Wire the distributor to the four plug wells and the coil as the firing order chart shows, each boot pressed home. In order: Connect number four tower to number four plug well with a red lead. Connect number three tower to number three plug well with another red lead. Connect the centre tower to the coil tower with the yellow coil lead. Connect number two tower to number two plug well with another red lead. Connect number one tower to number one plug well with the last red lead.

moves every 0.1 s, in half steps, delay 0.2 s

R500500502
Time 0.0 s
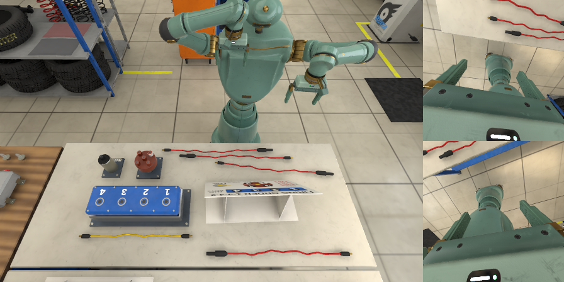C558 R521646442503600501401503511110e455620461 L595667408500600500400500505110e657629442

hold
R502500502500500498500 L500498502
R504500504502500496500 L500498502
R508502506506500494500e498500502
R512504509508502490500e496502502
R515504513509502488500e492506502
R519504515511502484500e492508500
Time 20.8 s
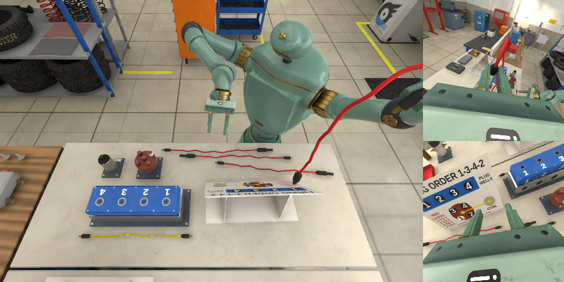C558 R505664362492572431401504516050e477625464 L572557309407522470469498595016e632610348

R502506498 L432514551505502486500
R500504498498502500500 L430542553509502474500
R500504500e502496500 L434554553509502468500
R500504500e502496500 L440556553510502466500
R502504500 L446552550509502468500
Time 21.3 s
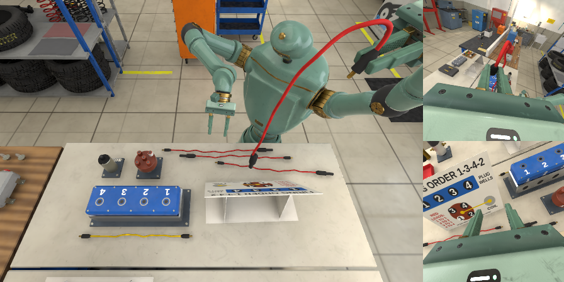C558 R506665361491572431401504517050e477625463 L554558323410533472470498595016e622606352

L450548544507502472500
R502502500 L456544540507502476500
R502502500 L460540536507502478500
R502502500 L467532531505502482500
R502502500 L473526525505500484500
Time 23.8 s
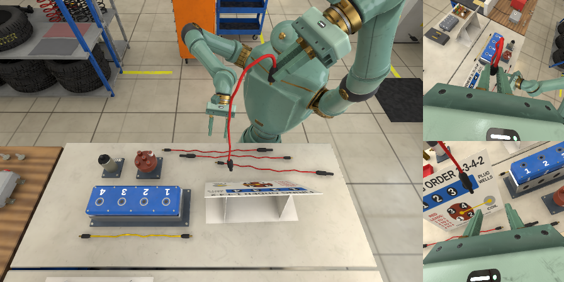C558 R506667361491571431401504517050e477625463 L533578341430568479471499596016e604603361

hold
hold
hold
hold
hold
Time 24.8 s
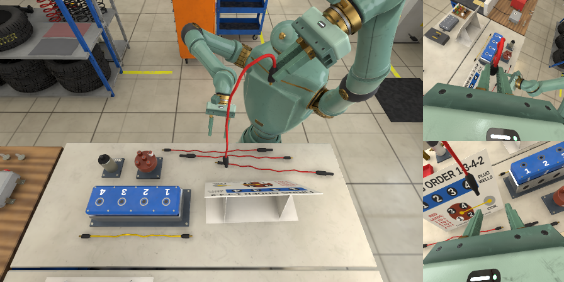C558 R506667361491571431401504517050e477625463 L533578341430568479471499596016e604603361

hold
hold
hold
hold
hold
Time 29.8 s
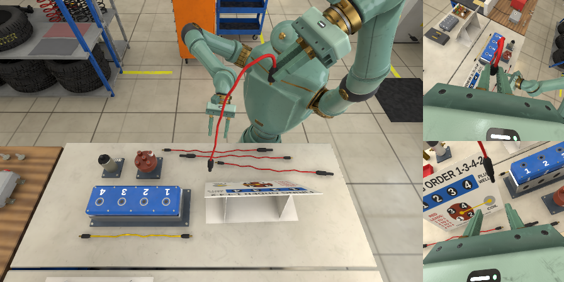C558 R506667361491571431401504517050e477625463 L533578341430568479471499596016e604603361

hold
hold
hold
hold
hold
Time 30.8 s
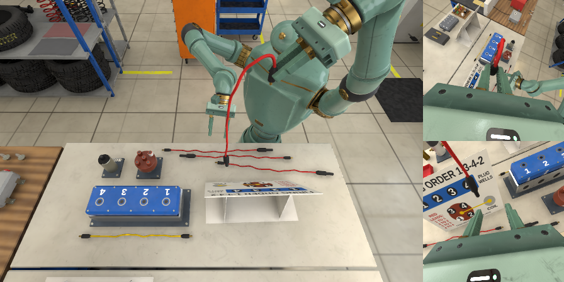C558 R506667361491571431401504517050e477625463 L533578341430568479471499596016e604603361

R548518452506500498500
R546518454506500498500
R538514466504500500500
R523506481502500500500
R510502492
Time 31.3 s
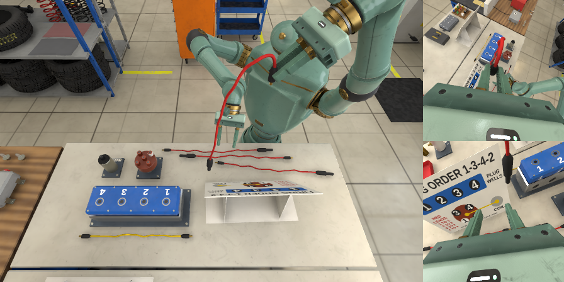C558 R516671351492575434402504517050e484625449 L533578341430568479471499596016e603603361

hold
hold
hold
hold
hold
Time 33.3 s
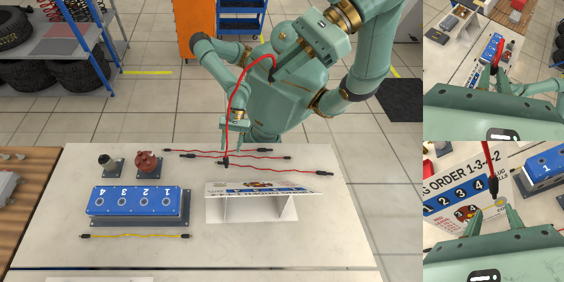C558 R519672348492575435402504517050e486625446 L533578341430568479471499596016e603603361

hold
hold
hold
hold
hold
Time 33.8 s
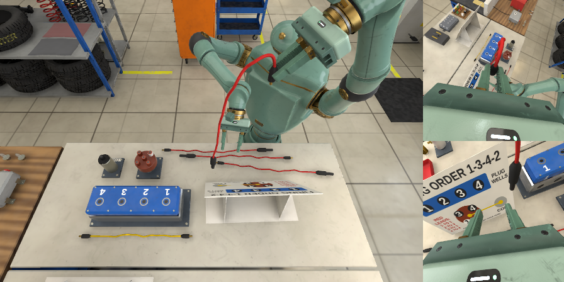C558 R519672348492575435402504517050e486625446 L533578341430568479471499596016e603603361

hold
hold
hold
hold
hold
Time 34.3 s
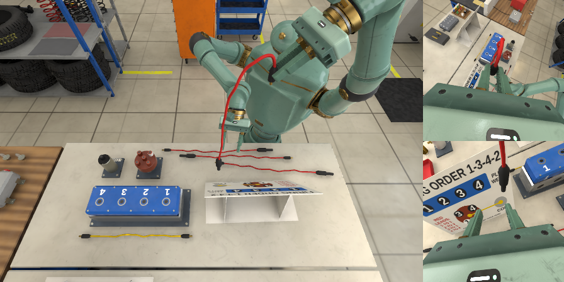C558 R519672348492575435402504517050e486625446 L533578341430568479471499596016e603603361

hold
hold
hold
hold
hold
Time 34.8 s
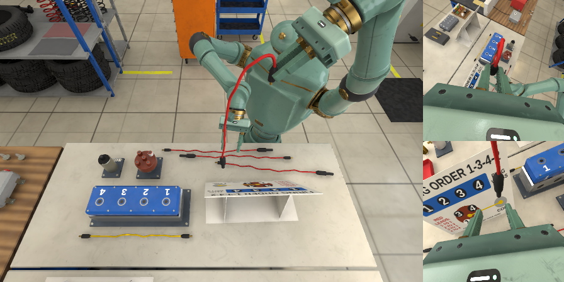C558 R519672348492575435402504517050e486625446 L533578341430568479471499596016e603603361

hold
hold
hold
hold
hold
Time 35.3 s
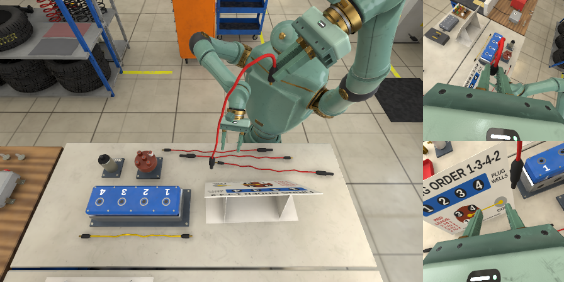C558 R519672348492575435402504517050e486625446 L533578341430568479471499596016e603603361

hold
hold
hold
hold
hold
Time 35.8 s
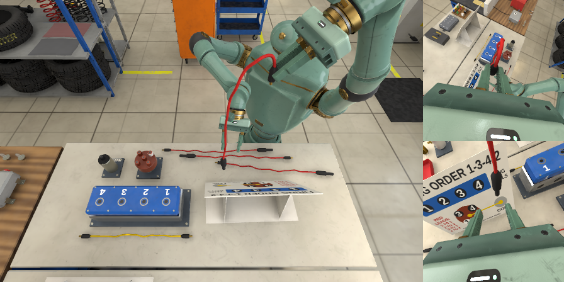C558 R519672348492575435402504517050e486625446 L533578341430568479471499596016e603603361

hold
hold
hold
hold
hold
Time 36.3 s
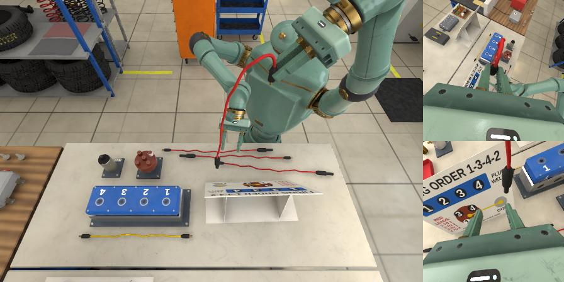C558 R519672348492575435402504517050e486625446 L533578341430568479471499596016e603603361

hold
hold
hold
hold
hold
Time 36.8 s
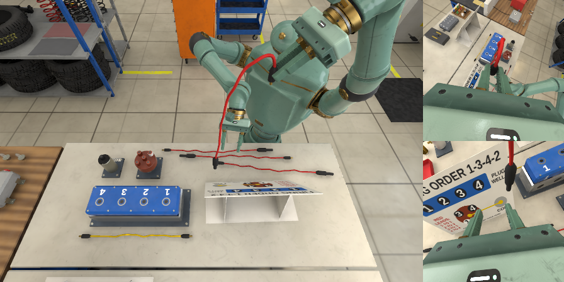C558 R519672348492575435402504517050e486625446 L533578341430568479471499596016e603603361

hold
hold
hold
hold
hold
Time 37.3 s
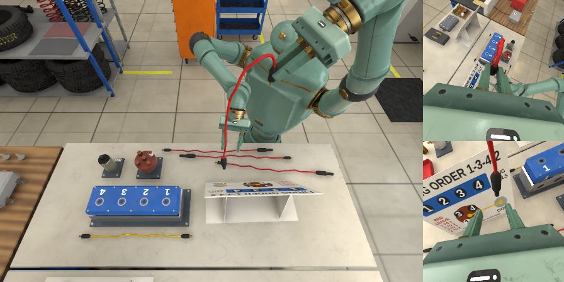C558 R519672348492575435402504517050e486625446 L533578341430568479471499596016e603603361

hold
hold
hold
hold
hold
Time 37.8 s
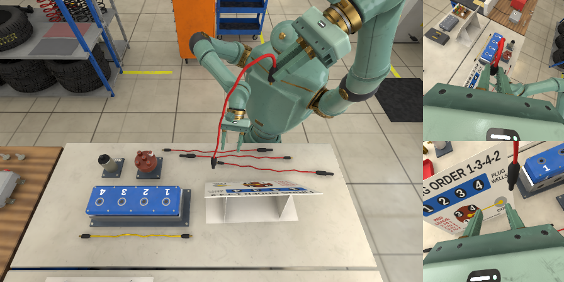C558 R519672348492575435402504517050e486625446 L533578341430568479471499596016e603603361

hold
hold
hold
hold
hold
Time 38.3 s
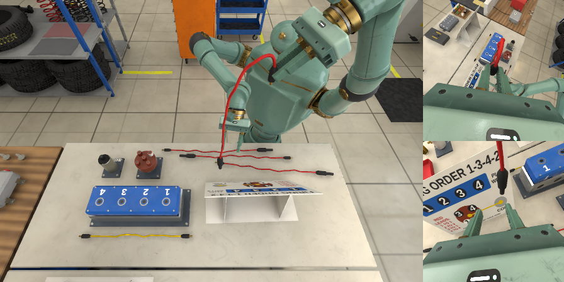C558 R519672348492575435402504517050e486625446 L533578341430568479471499596016e603603361

hold
hold
hold
hold
hold
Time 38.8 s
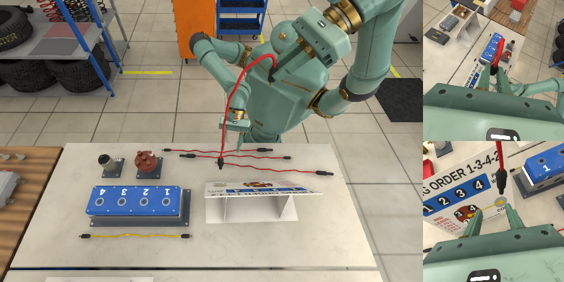C558 R519672348492575435402504517050e486625446 L533578341430568479471499596016e603603361

hold
hold
R484496497
R468494493498500500500
R456494490494500502500
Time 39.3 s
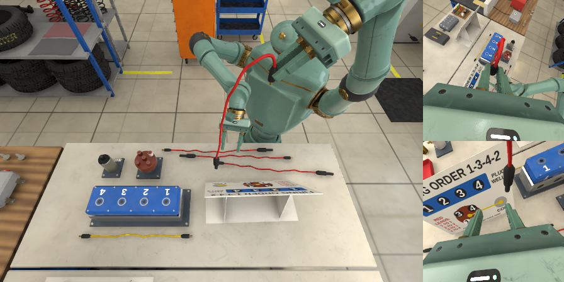C558 R519672348492575435402504517050e486625446 L533578341430568479471499596016e603603361

R454494490494500502500
R468494493
R486496497498500500500
R496498500
hold
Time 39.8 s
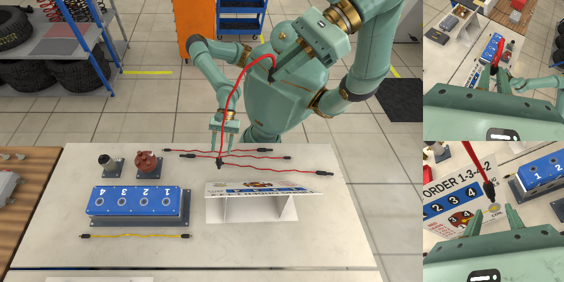C558 R509671345492573433401504517050e482629448 L533578341430568479471499596016e603603361

hold
hold
R500498490
R501498480
R499498468
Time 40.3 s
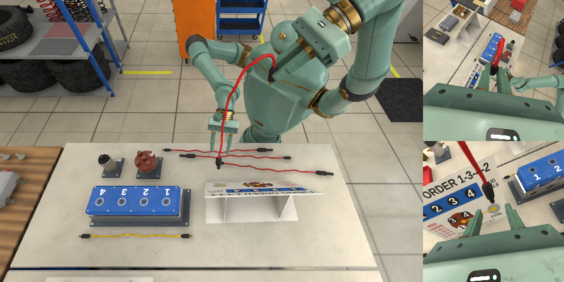C558 R508671345491573432401504517050e482629447 L533578341430568479471499596016e603603361

R498500462
R496500462
R496498466e517506475
R497498476
R499498484
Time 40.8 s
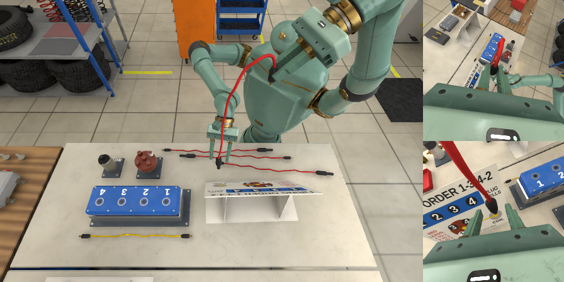C558 R507671336492573432401504517050e485632441 L533578341430568479471499596016e603603361

hold
hold
R500498502498500500460
R500498502498500500460
R500498500500500500460
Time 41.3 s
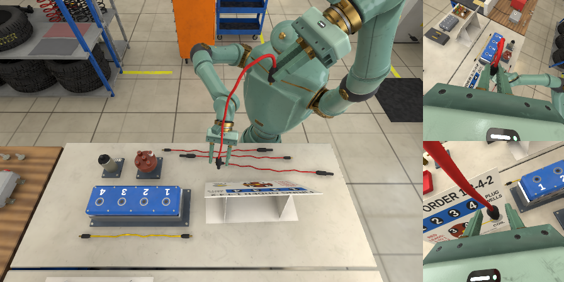C558 R507671333492573432401504517045e487633439 L533578341430568479471499596016e604603361

R502498500500500500479
hold
hold
hold
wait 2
B501499501
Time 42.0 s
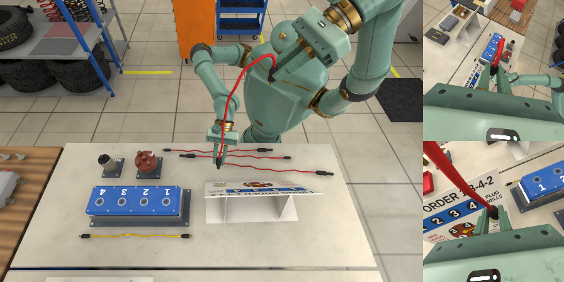C558 R507671333492573432401504517020e487633438 L533578341430568479471499596016e604603361

B503495504
B507490508
B511484512
B514479516
B517475519
B520472522
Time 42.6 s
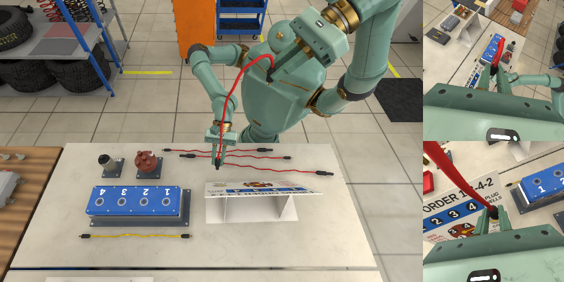C558 R504671331493573431401504514020e480633436 L530578341430568477468499595016e599603363

B522469525
B523466526
B524464527
B525464528
B524465527
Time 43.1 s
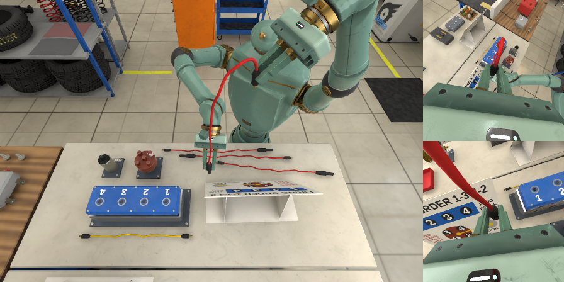C558 R497671327499573431400504506020e466633430 L522578338432568472461499592016e590603366

B523467526
B522469525
B520472522
B517475519
B514479516
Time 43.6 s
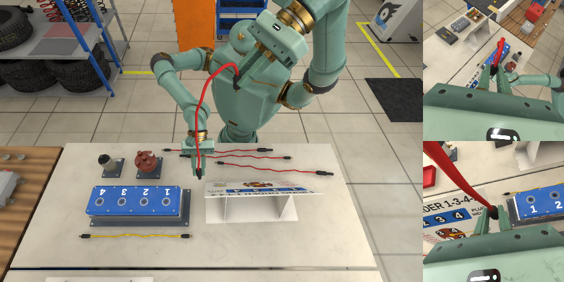C558 R488671321507573431400504495020e445633419 L511578335436568465451499587016e575603369

R502498502 B510485512
B506490507
B503495503
B503494505
B506484511
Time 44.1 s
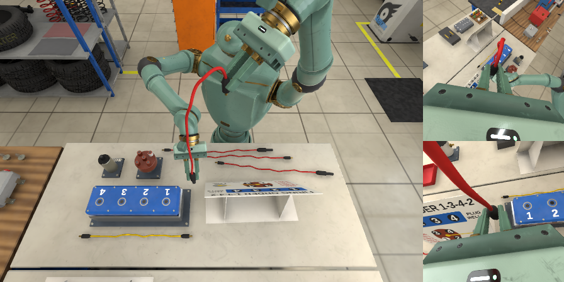C558 R484671318510573432401504491020e437633415 L507578333438568462447499585016e570603370

B510471519
R492500502500500500500 B514460526
B518451532
R498500502 B520445537
B521443539
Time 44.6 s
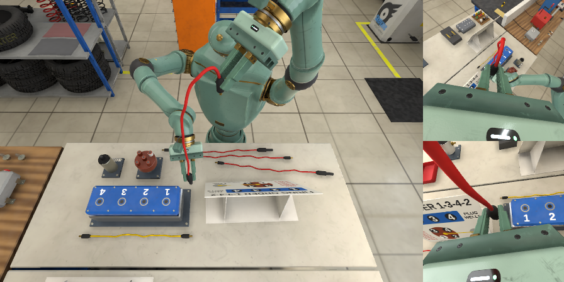C558 R480671317513573432401504485020e428633411 L502578333440568459443499582016e563603374

B522442539
B521444537
B519450533
B515459527
B511469521
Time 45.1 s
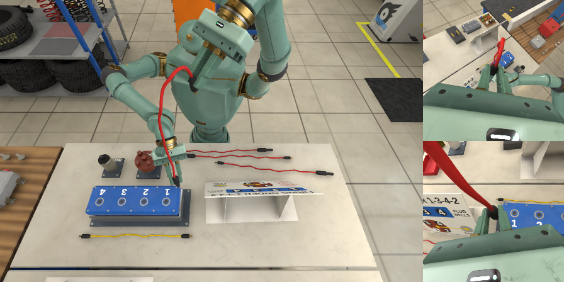C558 R468671314522573435404504472020e404633400 L488578333446568451432499573016e543603382

B506482512
hold
hold
hold
hold
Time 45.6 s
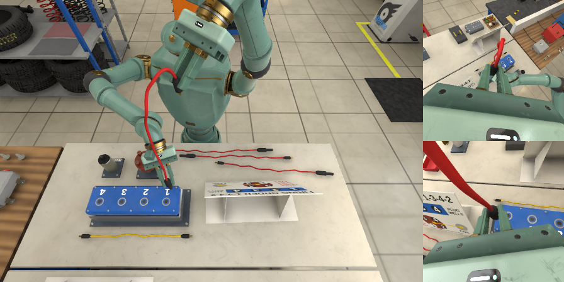C558 R463671312527573437406504465020e394633394 L481578333450568447427499569016e533603385

hold
hold
hold
hold
hold
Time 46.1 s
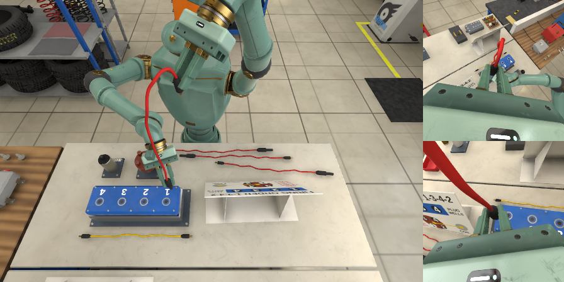C558 R463671312526573437406504465020e394633394 L482578333449568447427499569016e533603385

hold
R492500502 L494508504
R484500501500498500500 L488522507
R468500501500494500500 L475544511
R456500498500492500500 L463562516500502502500
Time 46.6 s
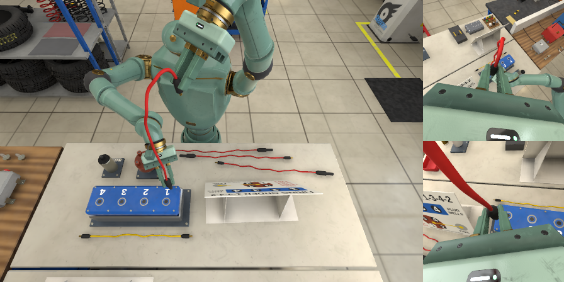C558 R462671312526573437406504465020e393633395 L481579333450568447427499568016e534604384

R444502498500490500500 L453578520500502502500
R438502499500490500500 L449586524
R436502499500490500500 L447590526500502502500
R436502499500490500500 L447590526
R436502497500490500500 L449592524500500502500
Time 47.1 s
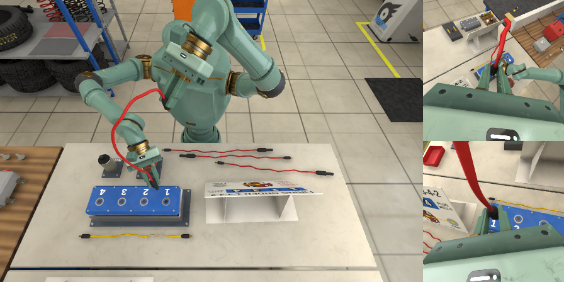C558 R447672312532573439410504457020e379638398 L468601338448567446427499569016e546616373

R434500499500490500500 L447592524
R434502499500490502500 L447590524498502500500
R434502499500490502500e467516521 L447588524
R436502499500490500500 L449588524500500502500
R436502501500490500500 L447590524500500502500
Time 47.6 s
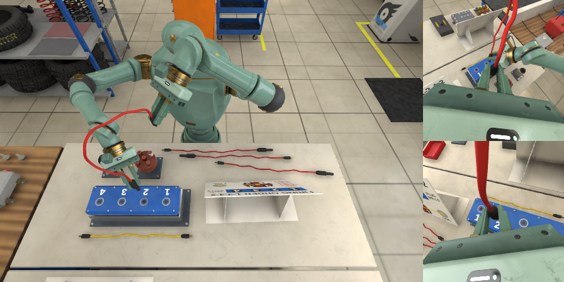C558 R431673311537573442414503449020e370644402 L455623344448565445427500569016e547623368

R436502499500490500500 L447590524
R436502499500490500500 L449586522498502502500
R436500499500490500500 L451586524
R436502499500490500500 L449588526
R436502499500490502500 L447588526498500502500
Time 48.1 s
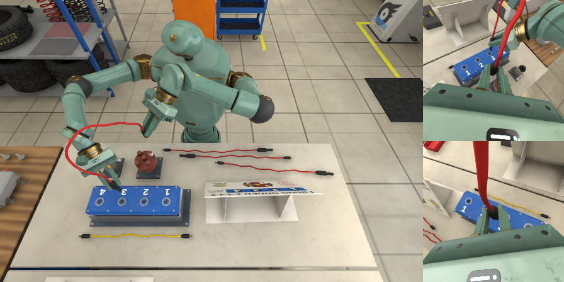C558 R411674311543573447420503440020e362651407 L440650350447564445428499569016e537632361

R436502499500490502500 L447588524e447540484
R436502499500490500500 L449588524e441546485
R438502499498492500500 L449588524500500502500
R442504499498492500500 L451588522498500502500
R450510498500492502500 L455584518
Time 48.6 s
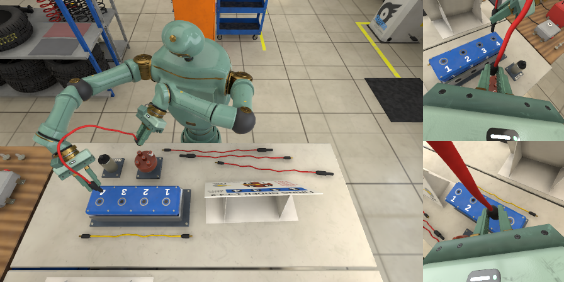C558 R395674311547573450426503433020e360654408 L427672356446563444427499569016e525640358

R466520492500494502500 L462576508498502502500
R485530487500496500500 L468568499
R499536486500498500500 L476556491
R511536486e508510492 L483542487
R513528489 L488530489
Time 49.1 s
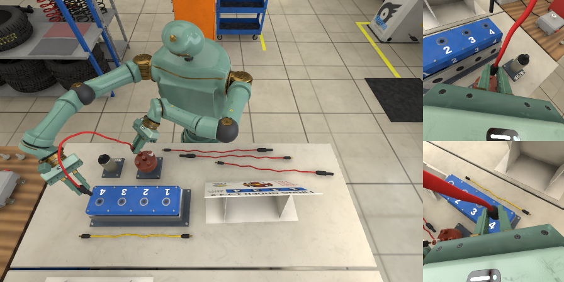C558 R386680308550573453430503429020e361658406 L416693358445562444428499569016e512653357

R508518492 L492522492
R504510496 L496512496
R504504500 L498504500
L500500500
hold
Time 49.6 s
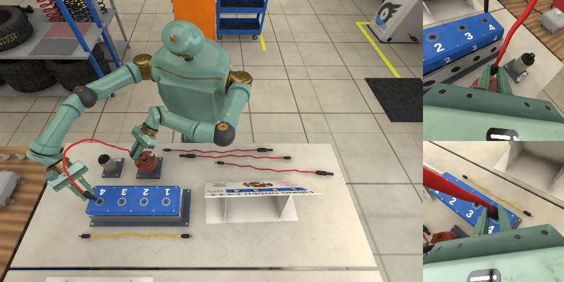C558 R388686306550573453430503429020e363660404 L413700355445561444428499569016e510659357

R500500500
hold
hold
hold
L502502502
L502508502
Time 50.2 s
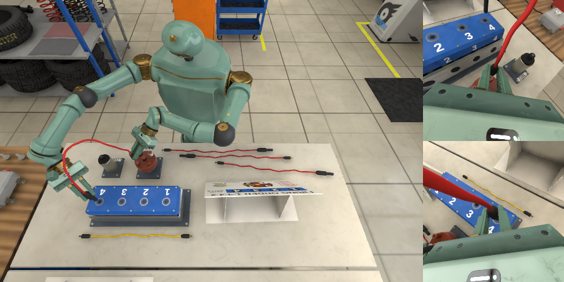C558 R388686306550573453430503429020e363661404 L413700355445561444428499569016e510660357

L500512502
L500510502
L500510500
L502510500
L502512502502502500500
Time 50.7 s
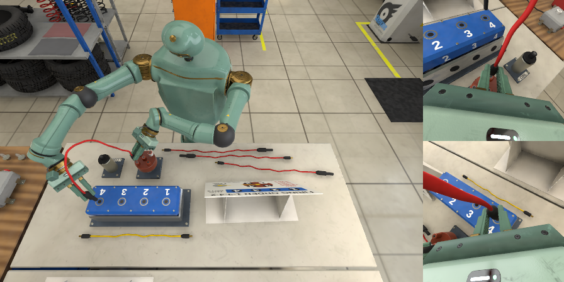C558 R388686306550573453430503429020e363661404 L413703355445561444428499569016e510661356

L502512502
L500510502
L500510502
R500498502 L500510502
L500510500
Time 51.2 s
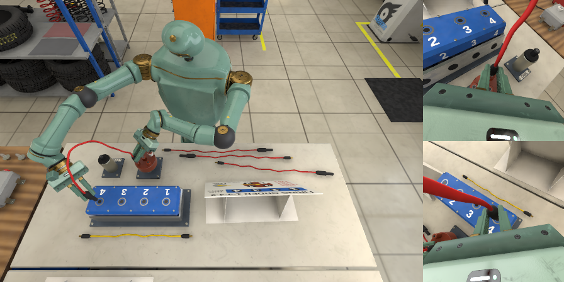C558 R388686306550573453430503429020e363661404 L413706355444562445429498570016e510664356

L500510502
L502510502
L502512500
L502514500500500498500
L502514500
